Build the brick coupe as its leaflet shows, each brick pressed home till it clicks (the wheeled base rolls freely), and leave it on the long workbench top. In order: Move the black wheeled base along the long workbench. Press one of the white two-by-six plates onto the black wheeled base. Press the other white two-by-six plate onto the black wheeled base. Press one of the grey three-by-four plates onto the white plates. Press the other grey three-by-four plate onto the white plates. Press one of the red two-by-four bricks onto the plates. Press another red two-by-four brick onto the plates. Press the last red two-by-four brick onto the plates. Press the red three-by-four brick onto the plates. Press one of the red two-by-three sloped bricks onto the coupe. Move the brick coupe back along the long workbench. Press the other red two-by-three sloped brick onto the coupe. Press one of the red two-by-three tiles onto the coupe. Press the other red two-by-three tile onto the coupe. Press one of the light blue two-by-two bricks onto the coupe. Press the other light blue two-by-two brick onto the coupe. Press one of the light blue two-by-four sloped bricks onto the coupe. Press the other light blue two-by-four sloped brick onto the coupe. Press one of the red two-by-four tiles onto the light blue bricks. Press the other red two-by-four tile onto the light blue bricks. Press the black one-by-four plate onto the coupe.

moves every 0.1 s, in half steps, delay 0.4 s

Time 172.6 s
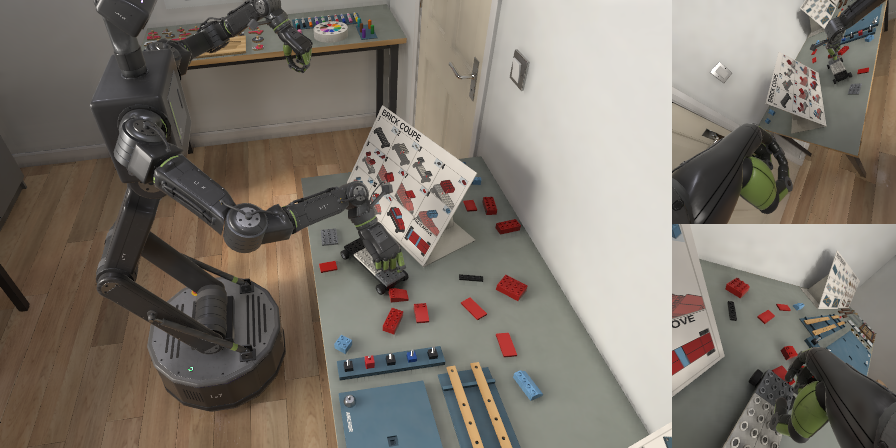C542 R523748479505600499565496424017t517525607i517571608m507543572r490540563l478540556e440689456 L463683632500600500415500553000t517458606i520449608m507455564r490458557l479458552e386670681

R448506559500466503500l501499502
R448506556500466503500l501499501
R448506556500466503500
R448510556500466503500
R448510556499466502500
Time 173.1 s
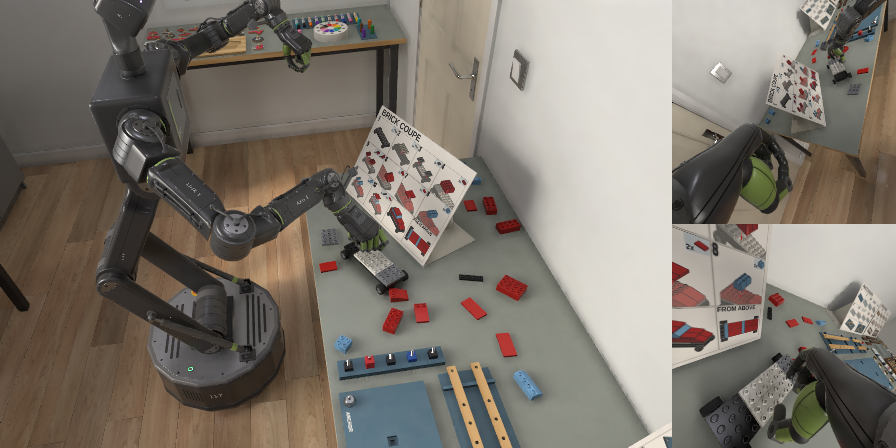C542 R510745494503600500586497449024t517520606i517574608m507544574r490540565l478540558e436688449 L463683632500600500415500553000t517458606i520449608m507455564r490458557l479458552e387671680

R449508554499464502500
R451506555500464503500e502500504
R453506552500468503500
R458506549499470502500
R469516534499480502500
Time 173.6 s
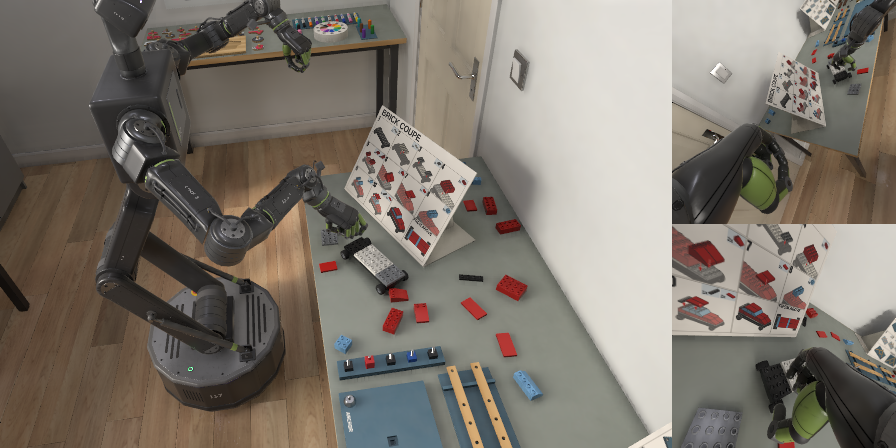C542 R496747510501600500598499479024t517520606i517574608m507544574r490540566l479539559e433690447 L463683632500600500415500553000t517458606i520449608m507455564r490458557l479458552e387671680

R485524516500490500500
R494520505
hold
hold
hold
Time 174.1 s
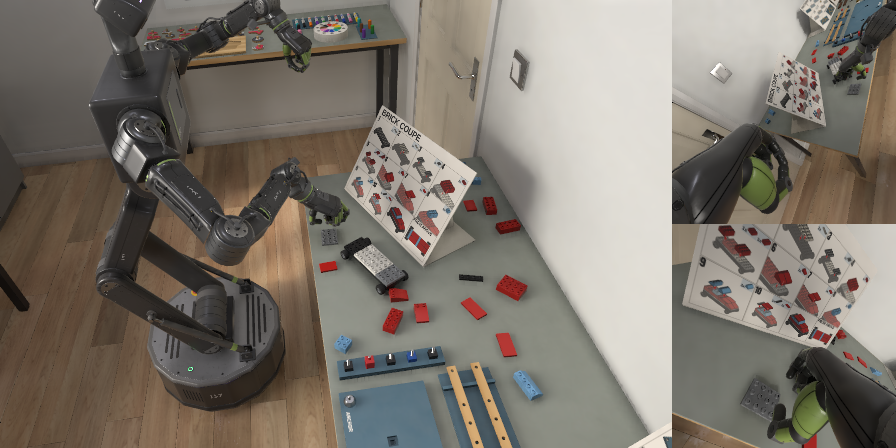C542 R484750523500600499600500507024t517520606i517574608m507544574r490540566l479539559e434691449 L463683632500600500415500553000t517458606i520449608m507455564r490458557l479458552e387670680

hold
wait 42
R502484497503500500500
R506476495
R504494495
R500516497
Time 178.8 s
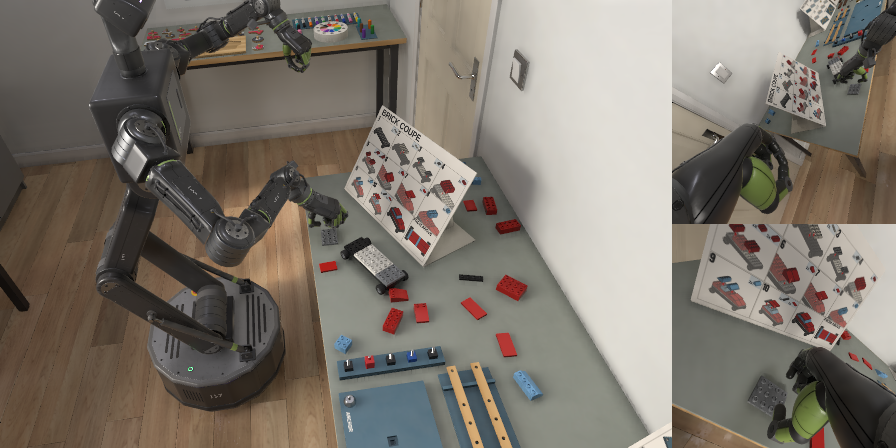C542 R484753524500600499600500509024t517520606i517574608m507544574r490540566l479539559e433693450 L463683632500600500415500553000t517458606i520449608m507455564r490458557l479458552e387670680

R498516499500502500500
hold
hold
hold
hold
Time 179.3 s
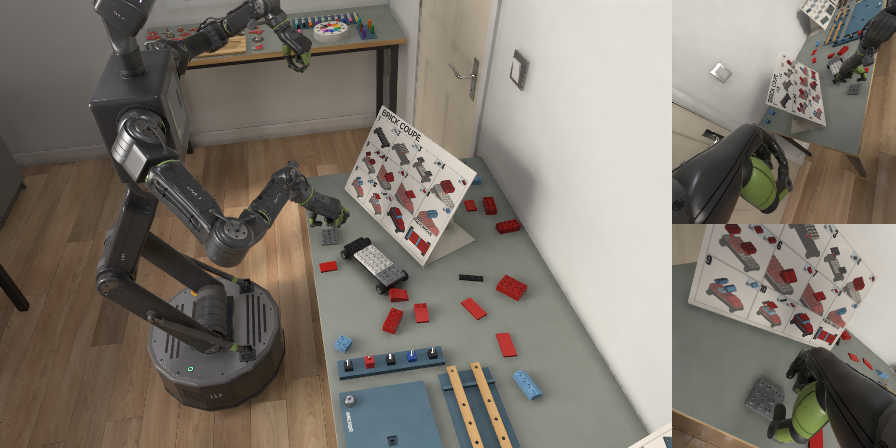C542 R485753523500600500600500509024t517520606i517574608m507544574r490540566l479539559e433692449 L463683632500600500415500553000t517458606i520449608m507455564r490458557l479458552e387670680

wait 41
R498496499
R497486500
R499478502
R500494500
R498514499
R497514500e502500501
hold
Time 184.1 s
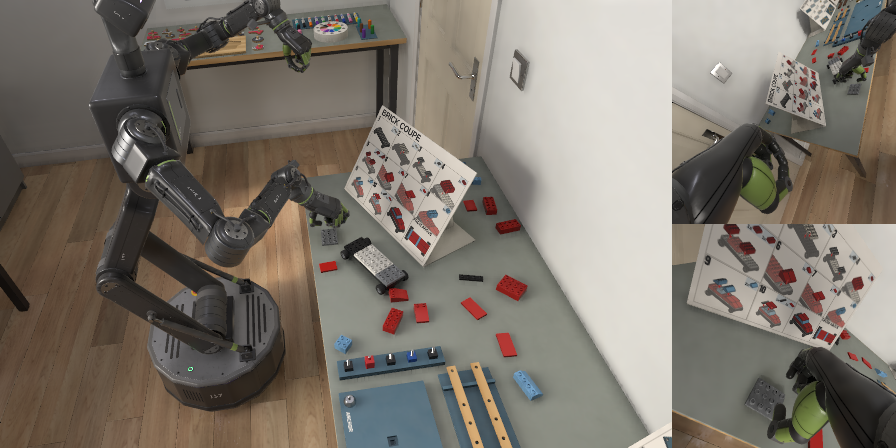C542 R485751524500600500600500508024t517520606i517574608m507544574r490540566l479539559e433692449 L463683632500600500415500553000t517458606i520449608m507455564r490458557l479458552e387670680

hold
hold
hold
hold
hold
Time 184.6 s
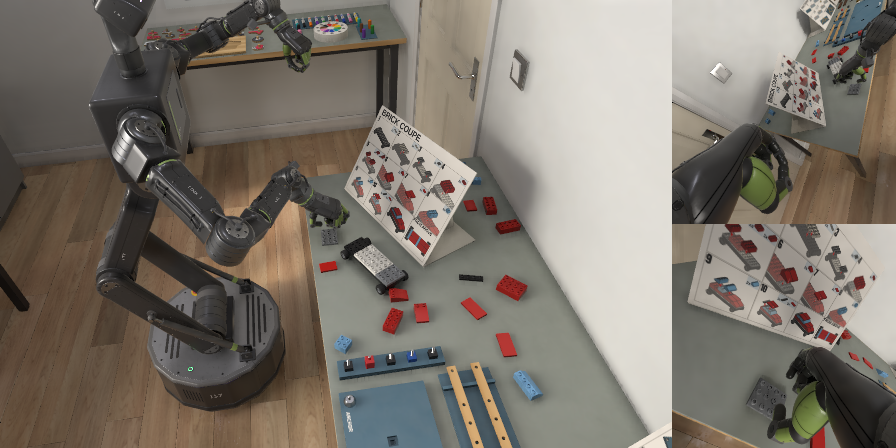C542 R485753524500600500600500508024t517520606i517574608m507544574r490540566l479539559e434692450 L463683632500600500415500553000t517458606i520449608m507455564r490458557l479458552e387670680

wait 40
R495484496
R494474495
R495492496
R498516499
R498516499
R498504499
hold
hold
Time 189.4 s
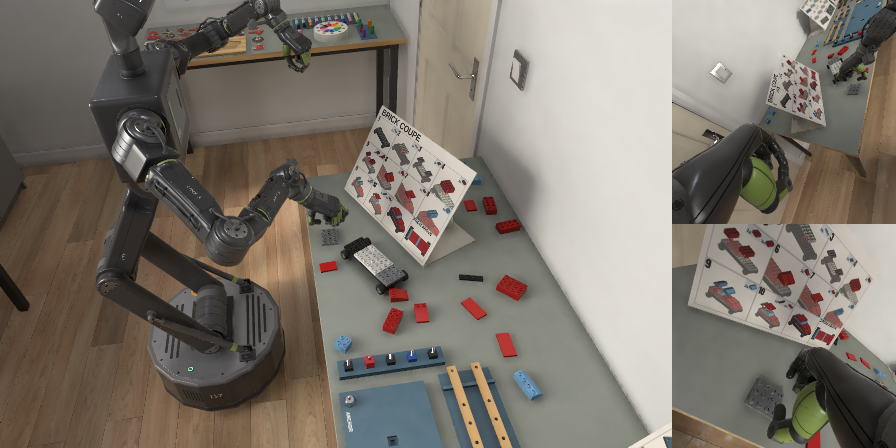C542 R484751523500600500600500508024t517520606i517574608m507544574r490540566l479539559e433691449 L463683632500600500415500553000t517458606i520449608m507455564r490458557l479458552e386670680

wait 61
R497514498
R496530495500498500500
R496540495
R497540498501498498500
R496534499
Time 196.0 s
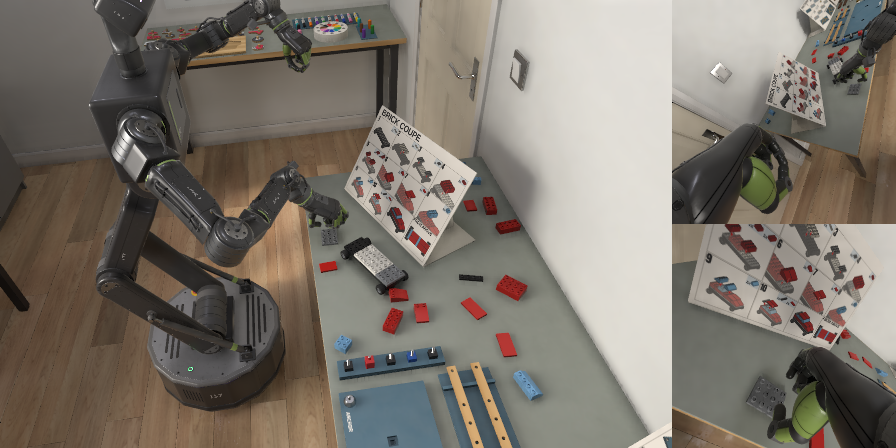C542 R484753523500600500600500508024t517520606i517574608m507544574r490540566l479539559e433692449 L463683632500600500415500553000t517458606i520449608m507455564r490458557l479458552e386670680

R498524499
R498512499
hold
hold
Rt500504500i500496501
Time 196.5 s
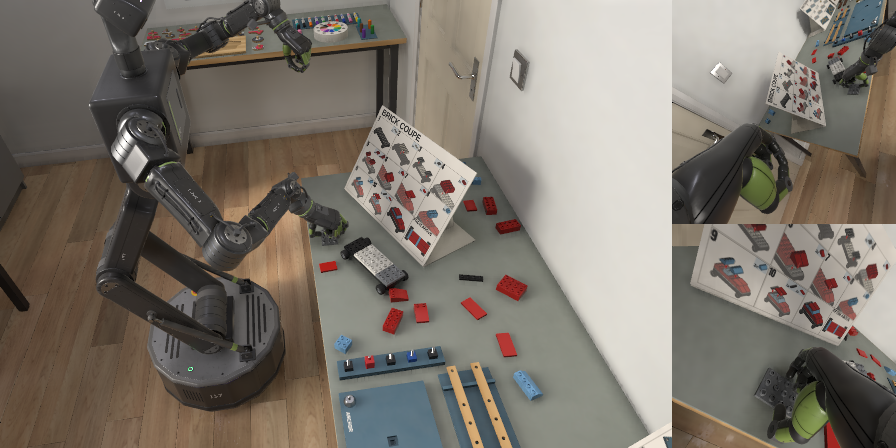C542 R483763523500600501600500509024t517520606i517574608m507544574r490540566l479539559e431696450 L463683632500600500415500553000t517458606i520449608m507455564r490458557l479458552e386670680

hold
Ri500498500
Rt500501500
Rt500503499i500497499m500500498r500501498l500500499
Rt500505499i501494499m500500497r500500497l500500497
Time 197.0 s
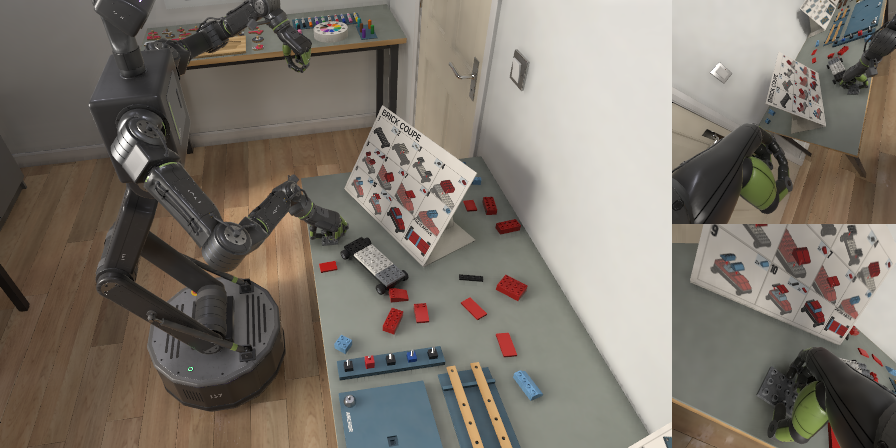C542 R484764523501600501600499510022t517521606i517572607m507544574r490540566l479539559e431697450 L463683632500600500415500553000t517458606i520449608m507455564r490458557l479458552e387670680

Rt500506499m500500497r500500497
Rt500506499i501494499m500500497r500500497l501501498
R498494499m500500497r500500497l501501498
R497474498500504500500m500500497r500500497l501501498
R497450498498510499500m500500497r500500497l500500498
R498428499498522499500t500503499i500497499m500500497r500500497l500500498
R498412499500532500500m500500497r500501498
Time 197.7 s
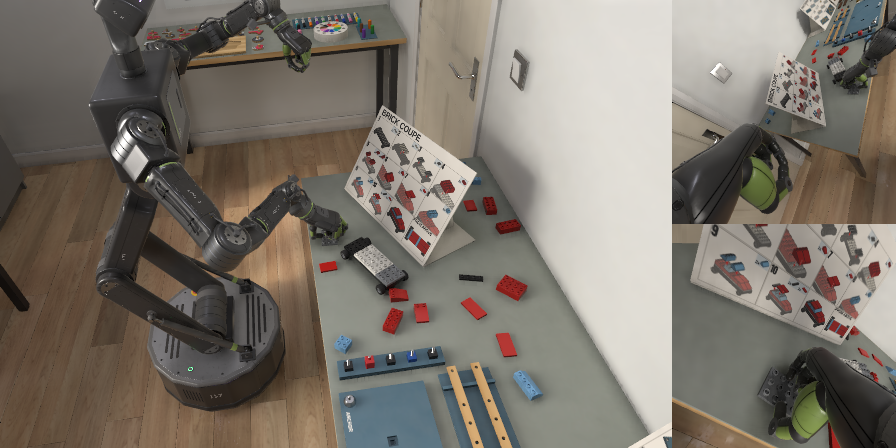C542 R484764523500600501600500509019t517523606i517570607m507544570r490540562l479540556e431697450 L463683632500600500415500553000t517458606i520449608m507455564r490458557l479458552e387670680

R496404499500536500500t501503499e530478517
R498400499499536502500t501504499i501496499l500501499
R509402492499536502500t501505498i501495498m500501499r499501499
R522410481499538502500l500501499
R542432464499538502500t501506498i501494498m500501499r500501499
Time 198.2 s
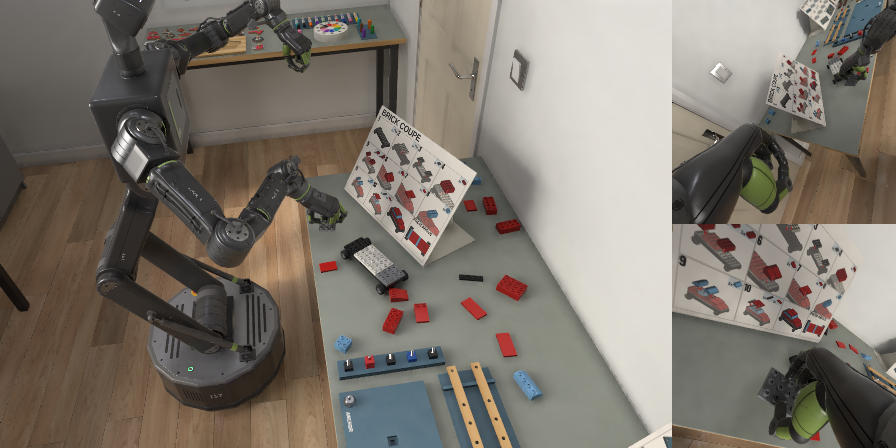C542 R483747523501600500600499490019t516523607i517570608m507544565r490540558l479541553e433695451 L463683632500600500415500553000t517458606i520449608m507455564r490458557l479458552e386670680

R560462448500538500500m500500499r500501499l500500499
R566494440500538500500t500505498i500495498r500501499e508488503
R562524444500538500500t500503499i500497499e507496508
R545554461500538500500m500500501r500500501l501499501
R524578478498536499500
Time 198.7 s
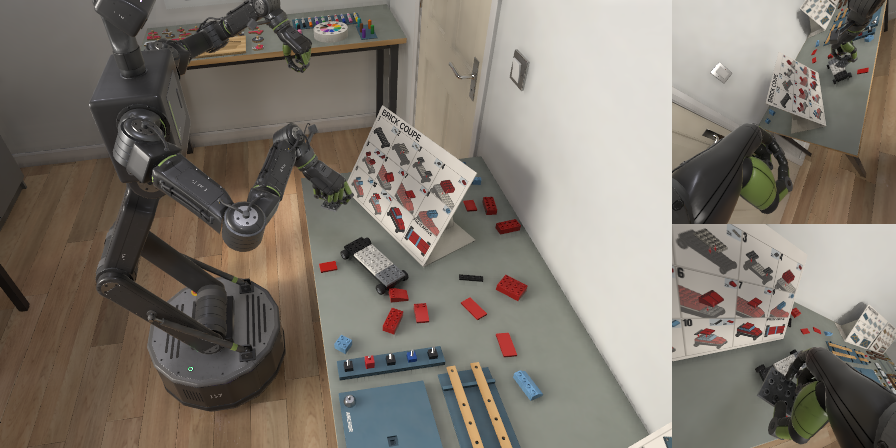C542 R491725517500600500590500456020t517523606i517570608m507545564r490542557l478542552e441688456 L463683632500600500415500553000t517458606i520449608m507455564r490458557l479458552e387670680

R508586489498534499500t500504499i501496499
R501582496498532499500i501495498r500501499l500501500
R498568499498522499500t500505498i501494498m500500499l500501499
R497548500501512498500
R498522499501504498500t500503499i500496499
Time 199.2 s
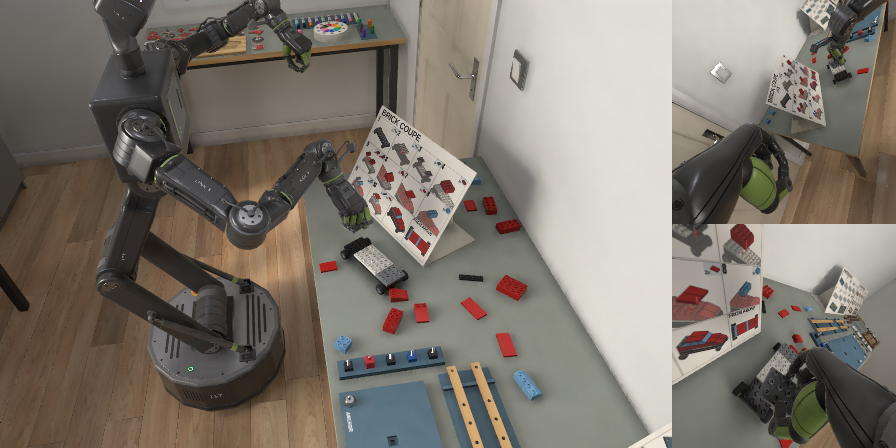C542 R503738506499600500569500428019t517523606i517570608m507545564r490542558l479541552e442690460 L463683632500600500415500553000t517458606i520449608m507455564r490458557l479458552e386670680

Rt500502499i500497499m500500501l500500501
Rm500499502r500499501l500499502
Rm500499503r500499502
hold
hold
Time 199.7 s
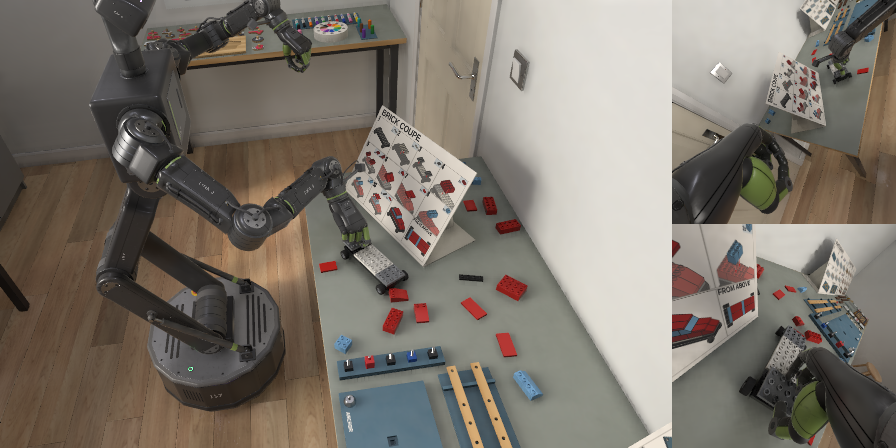C542 R503752506500600499558500418019t517523606i517570608m507545563r490543557l478542551e441698466 L463683632500600500415500553000t517458606i520449608m507455564r490458557l479458552e386670681

R501502498497498498500
R501508498495496496500
R500510500
R498508499
R498504499
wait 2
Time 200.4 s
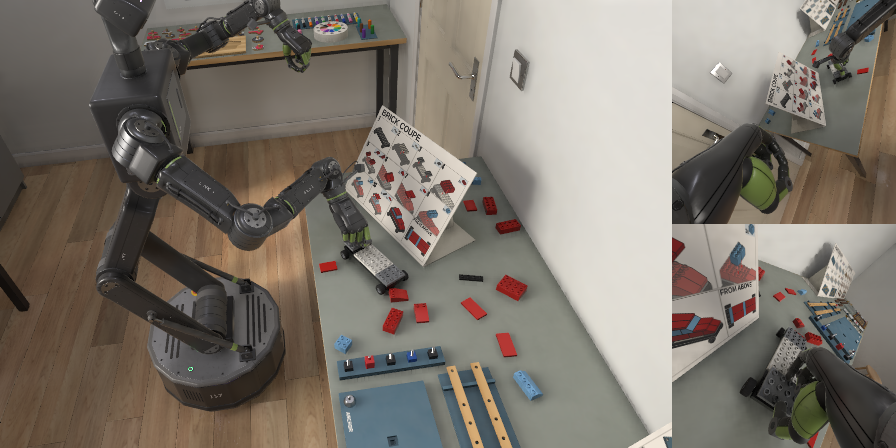C542 R504752506501600497559497419019t517523606i517570608m507544566r490542559l478541553e441698467 L463683632500600500415500553000t517458606i520449608m507455564r490458557l479458552e386670681

R498498496
hold
hold
hold
hold
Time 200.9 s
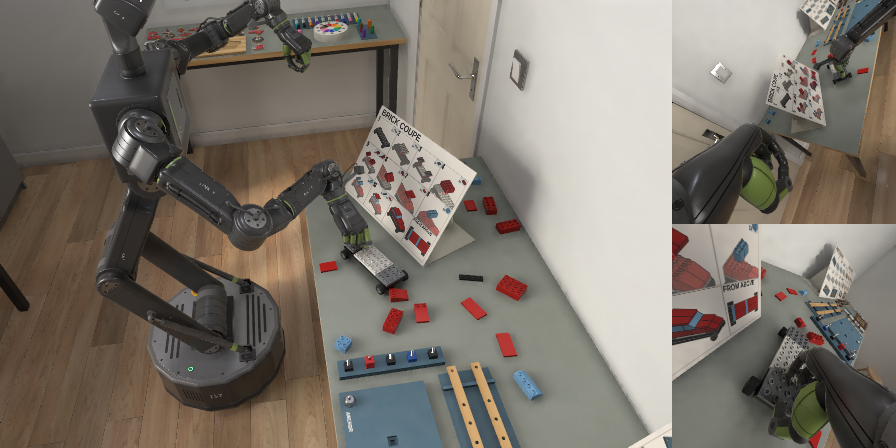C542 R504754506501600497560497420019t517523606i517570608m507544566r490542559l478541553e441699467 L463683632500600500415500553000t517458606i520449608m507455564r490458557l479458552e386670681

R498498499500498500500
R500500497
hold
R500500497
R500500497
hold
R500500497
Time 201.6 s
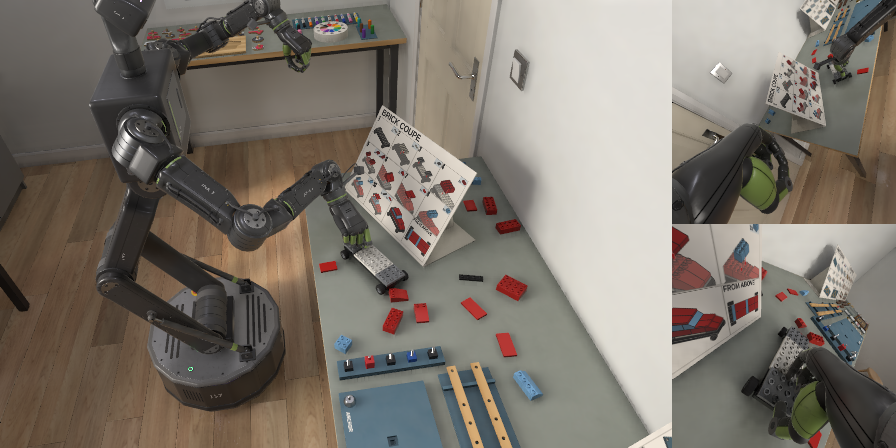C542 R504754506501600497560497420019t517523606i517570608m507544566r490542559l478541553e441699467 L463683632500600500415500553000t517458606i520449608m507455564r490458557l479458552e386670681

R500502497
R498502499e503494500
R497502500
R498498499t500502500e498506503
Rr500500501e498508503
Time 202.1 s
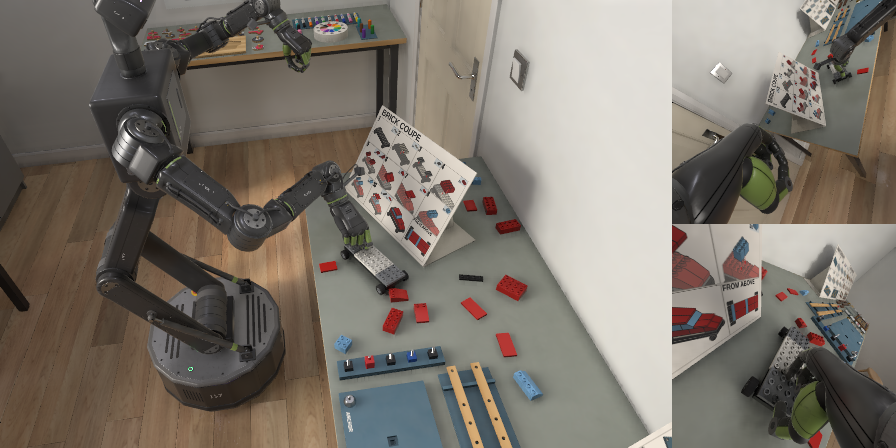C542 R504754506501600497560497420019t517523606i517570608m507544566r490542559l478541553e441699467 L463683632500600500415500553000t517458606i520449608m507455564r490458557l479458552e386670681

Rl501500501
hold
hold
hold
Rt500501499i500498499
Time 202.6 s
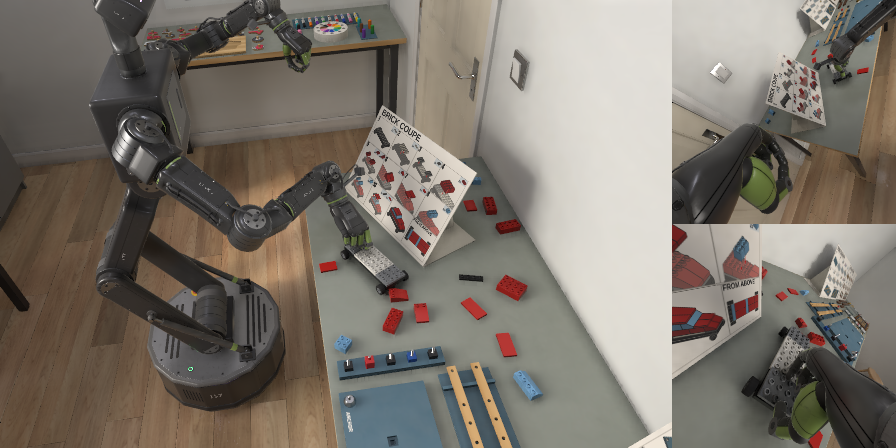C542 R504755506501600497560497420019t517523606i517570608m507544566r490542559l478541553e441699467 L463683632500600500415500553000t517458606i520449608m507455564r490458557l479458552e386670680

Rt500501500i500499500
R498498499t500498500i500502500
Rt500497500i500503500
hold
Rm500500502r500500502l500499501
R498496499
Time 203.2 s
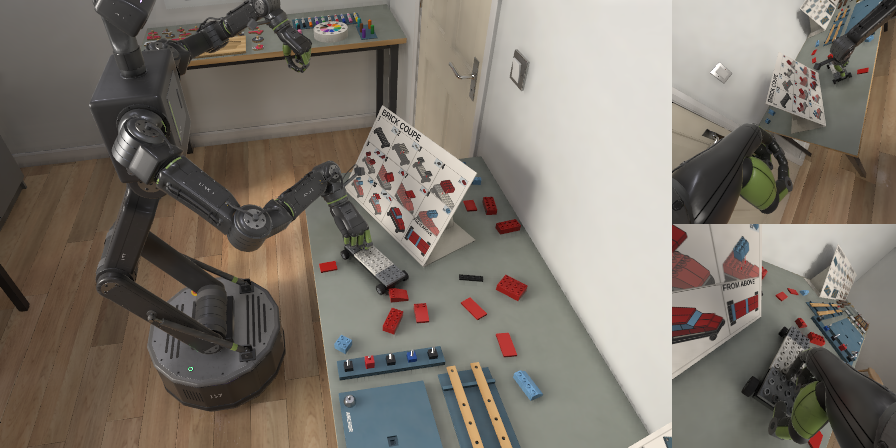C542 R504755506501600497560497420019t517523606i517571608m507544566r490542560l479541554e441699467 L463683632500600500415500553000t517458606i520449608m507455564r490458557l479458552e386670680

R498492499r500499501l500500501
R498490499m500500503r500499502l500500502
Rm500500504r500499503
Rm500500504r500499503
Rm500500503r500500502l500500502
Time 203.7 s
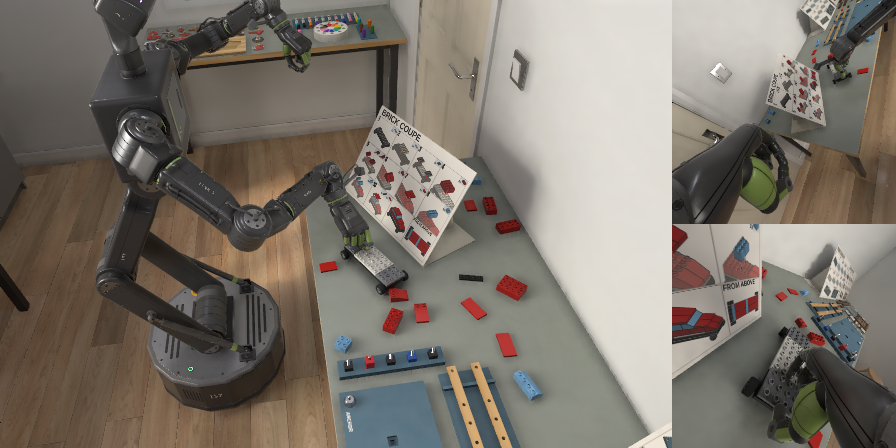C542 R504754506501600497560497420023t517520606i517573608m507544568r490542561l479540555e441699467 L463683632500600500415500553000t517458606i520449608m507455564r490458557l479458552e386670680

Rr500500502
Rt501509500i501492500m500500501l501499502
Rt501512500i501488500
Ri501488500
Rt500506500i500495500
Rt500504500i501496500
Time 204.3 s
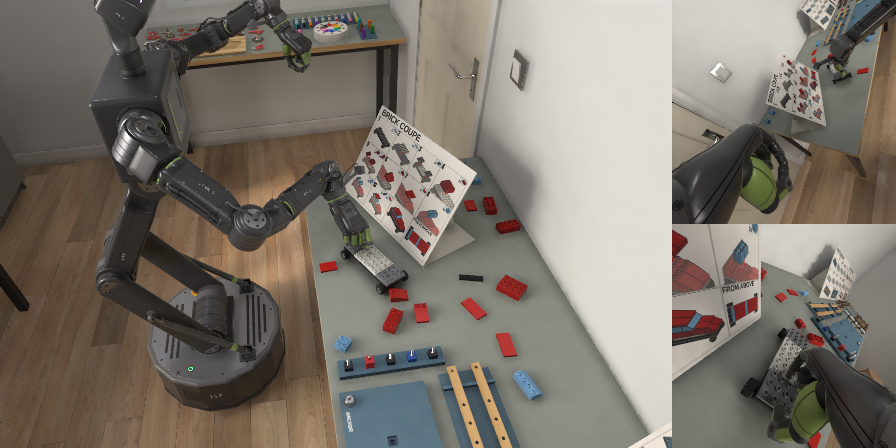C542 R504753506501600497560497420023t517520606i517573608m507544573r490540565l478540558e441699467 L463683632500600500415500553000t517458606i520449608m507455564r490458557l479458552e386670681

Ri500499500
Rt500500497i501491496m500500499r500500499l500500499
Rt500501500i500499500m500500501r499500500l500500501
Rt500504498i501495498m499500500r500500499l500500499
Rt500499501i500503502r499500500l500500501
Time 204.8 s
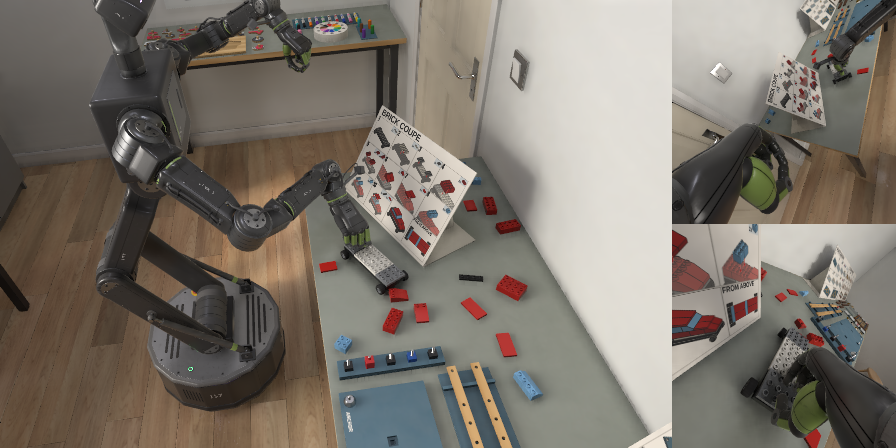C542 R504753506501600497560497420004t518533607i518561608m507544574r490540566l479539559e441699467 L463683632500600500415500553000t517458606i520449608m507455564r490458557l479458552e386670681

R494498495t500499501m500500501r500500501
R482498487t500499501i499503501m500500501r500500501
R476498482498500499500
R482498487
hold
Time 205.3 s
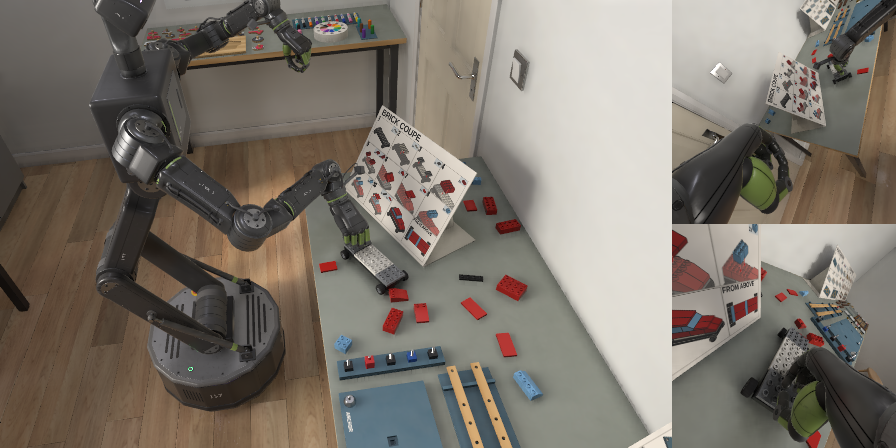C542 R504753506501600497560497420000t518536605i519555606m506544574r490540565l479539559e441699467 L463683632500600500415500553000t517458606i520449608m507455564r490458557l479458552e386670681

hold
hold
hold
hold
R500498500
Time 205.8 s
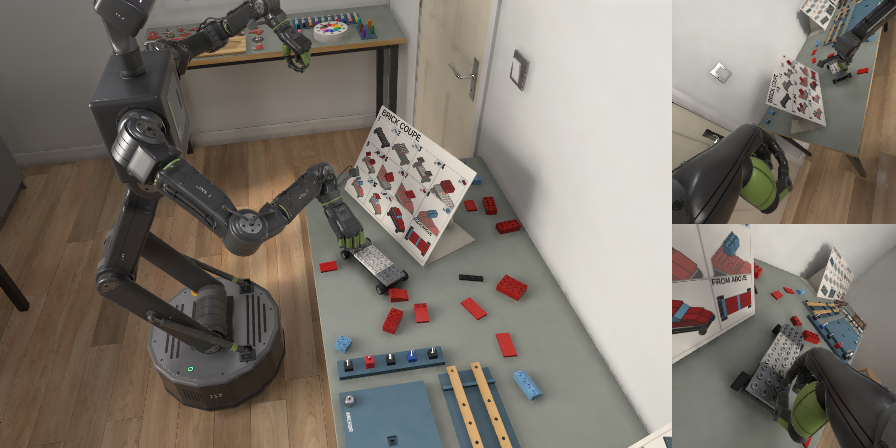C542 R501753503502600496560496420001t518535606i518558608m506544575r490540566l479539560e439699463 L463683632500600500415500553000t517458606i520449608m507455564r490458557l479458552e386670681

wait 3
R498500499
R498506499
R498510499
R497512498
R497516498t500500501i500500501
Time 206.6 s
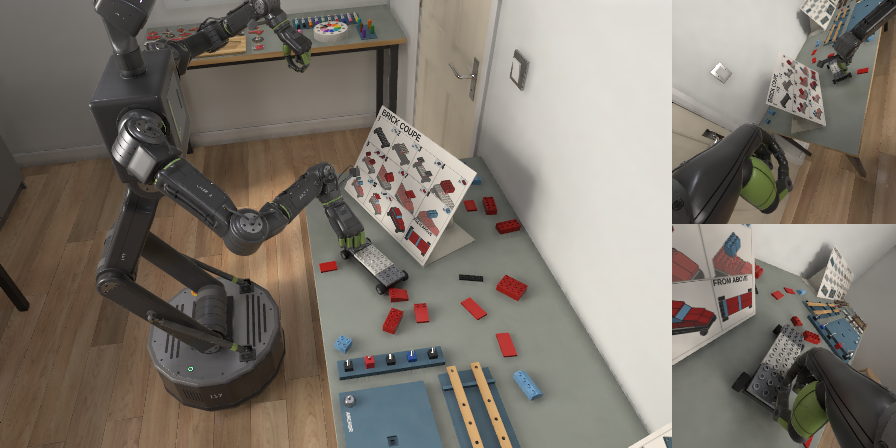C542 R501753504502600496560496420001t518535606i518558608m506544575r490540566l479539560e439699464 L463683632500600500415500553000t517458606i520449608m507455564r490458557l479458552e386670680

R498520499
R497524498i500501502
R496528499t501501501i500500501m500500499r500500499l500500499
R496534499t501504500i500497500m500500497r500500497l500500498
R496538499t501506498i501494498l501500497
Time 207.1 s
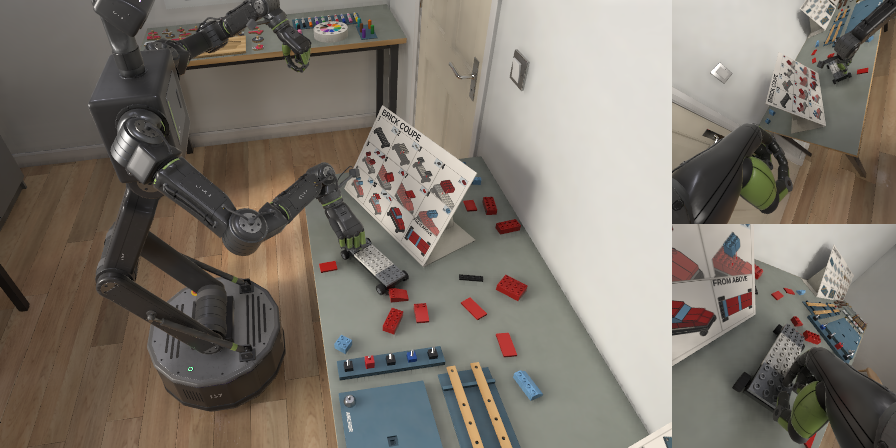C542 R501754503503600496560496420000t518536605i518558607m506544575r490540566l479539560e439699464 L462683632500600500415501553000t517458606i520449608m507455564r490458557l479458552e387671680

R496540499t501508498i501493498m500500497r500500497
R496536499t501504500i500496500m500500497r500500497l501501497
R493540500t501502502i500497502m500500497r500500497
R493544500m500500497r500500497l500500498
R493548500m500500497r500500497l500500498
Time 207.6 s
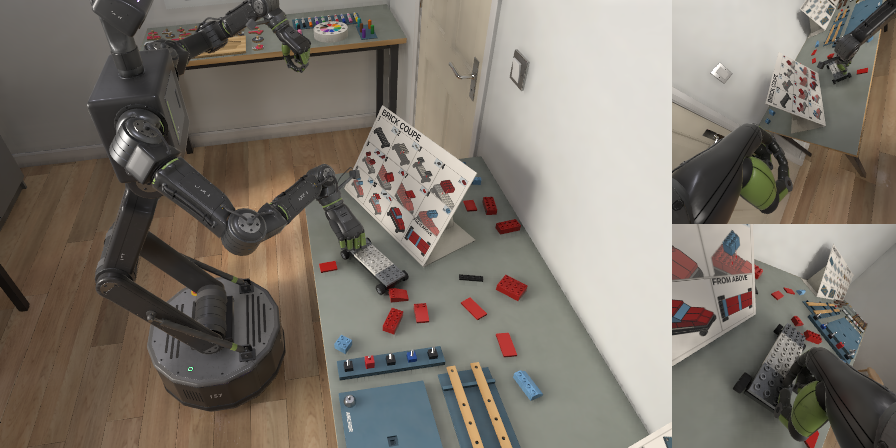C542 R502756503504600497560495420000t517541602i519555603m506544572r490540564l479539558e439700464 L462683632500600500415501553000t517458606i520449608m507455564r490458557l479458552e387671680

R493552500i500498503m500500497l500500498
R505502496502500501500m500500497r500501497l500501498
hold
Rt501503500i500497501m500501498l500501499
R496508502m500501498r500501499l500501499
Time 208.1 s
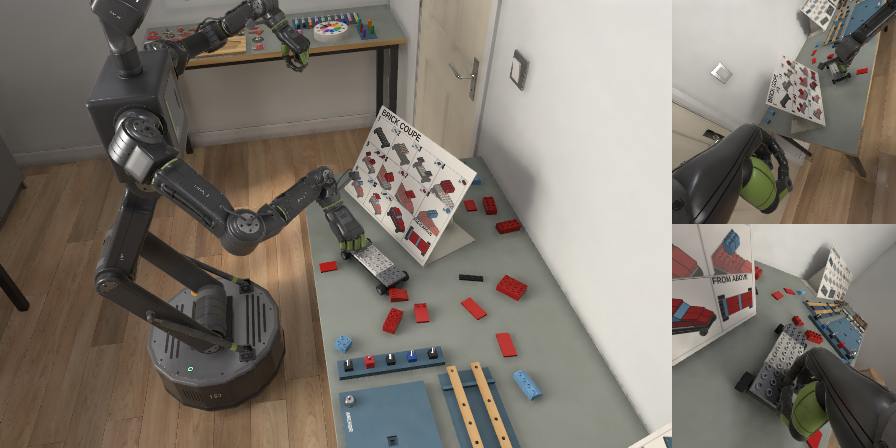C542 R502756503505600497560494420000t517542600i520554602m506544567r490540560l479540554e438701465 L462683632501600499415501553000t517458606i520449608m507455564r490458557l479458552e387671680

R495508504499500502500
Rr499501499l500501499
R497504500t502502500i500498500r499501500
R498496499t502498501i500501501m500501503r500499502l500499501
R498488499t501494503i499505503m500497506r500499506l501498506
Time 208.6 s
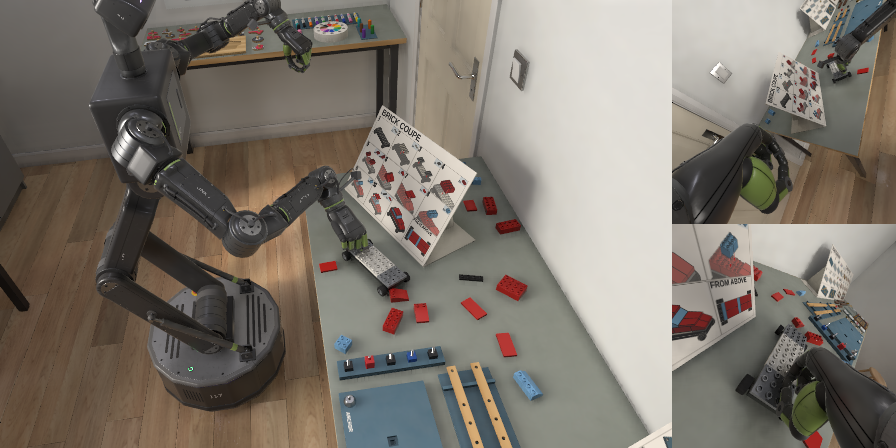C542 R503755503505600498560495420000t516542603i519553604m506545563r490541557l478541552e438700464 L463683632500600500415500553000t517458606i520449608m507455564r490458557l479458552e387671680

R497484498t501492503i499507503m500499510l501498508
R496484499t500494502r500500503l501499506
Rm500501504r500500502l500499503
Rm500500502r500500502
Rr500500502
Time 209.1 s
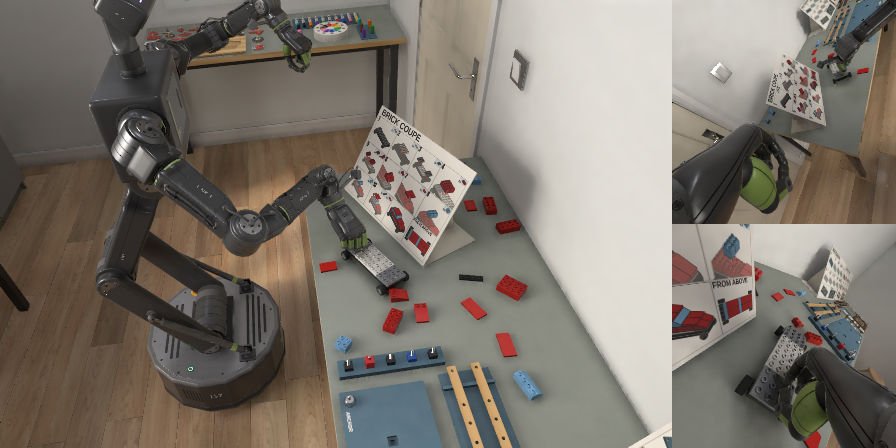C542 R503755503505600497560495420000t518539604i519555606m506544566r490541559l478540553e439700464 L463683632500600500415500553000t517458606i520449608m507455564r490458557l479458552e387671680

Rr500500502
Rr500500502
hold
hold
Ri500499500
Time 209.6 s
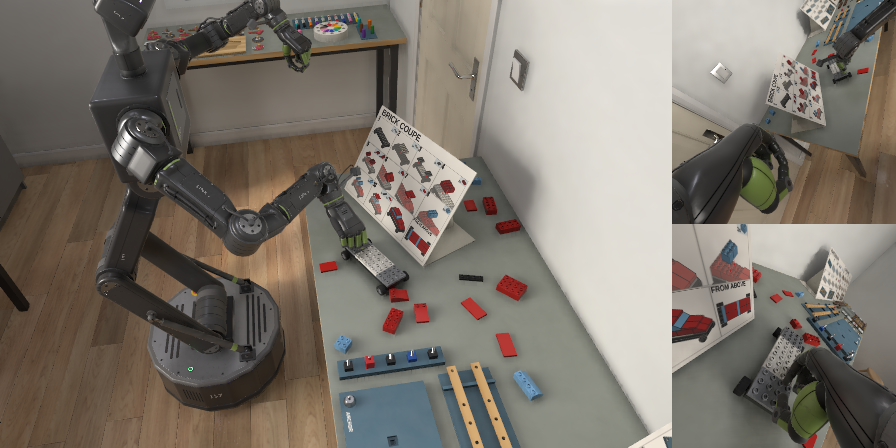C542 R503753503505600497560495420003t518534606i518560608m506543574r490541564l478539559e439700464 L463683632500600500415500553000t517458606i520449608m507455564r490458557l479458552e386670681

Rt500504498i500496498m500500499r500500499l501500499
Rt500501500i500499500m500500501r500499500l501500500
Rt500505498i501496498m500500499r500500499l500501499
Rt501508496i502492496m500500497r500500497l500500498
R503498502t500501500i500498500m500501500r500500501l500500501
R506500505t500497502i499504502m500500502
R508500506
R508500506502500501500
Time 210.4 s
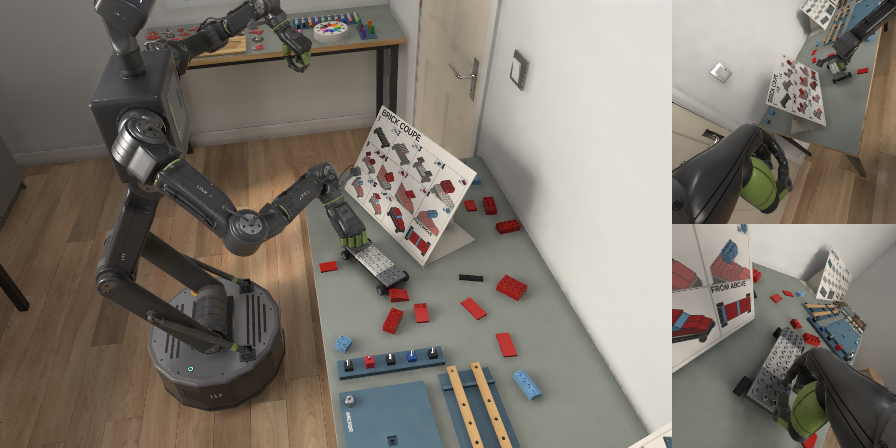C542 R503753503505600497560495420000t518536605i519558607m506543574r490540565l479539559e439700464 L463683632500600500415500553000t517458606i520449608m507455564r490458557l479458552e386670680

R506500505
R506500505
R508500506
R508500506
R506500505
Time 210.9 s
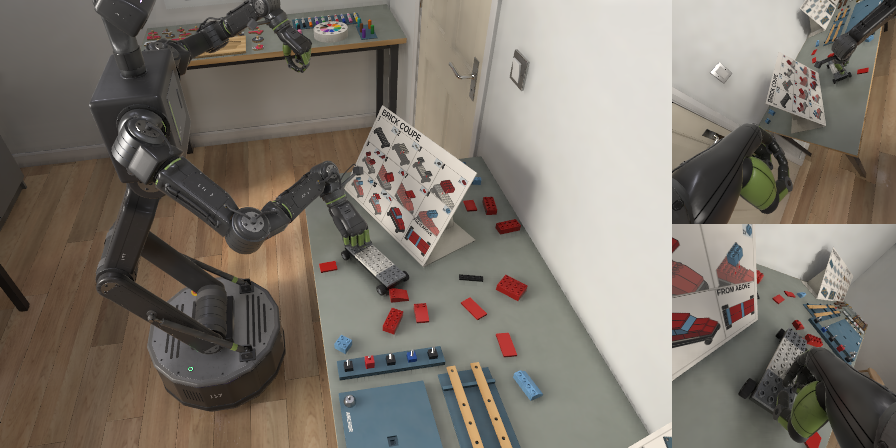C542 R505753505504600497560495420000t518536606i519558607m506543574r490540566l479539560e440700466 L463683632500600500415500553000t517458606i520449608m507455564r490458557l479458552e386670680

R506500505502500501500
R506500505
R503504502
R498508499
R497510498
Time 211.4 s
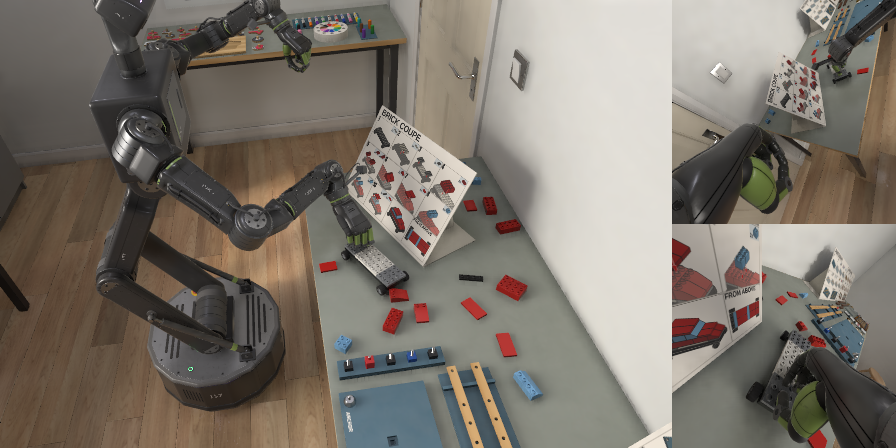C542 R507754507504600497560496420000t518536606i519559607m506543574r490540566l479539560e441700469 L463683632500600500415500553000t517458606i520449608m507455564r490458557l479458552e386670680

R497514498
R497518498t499499501i499500502
R497522498
R495526496t500501500i500500501
R494528498t500504499i500498499m500500497r500500497l500501498
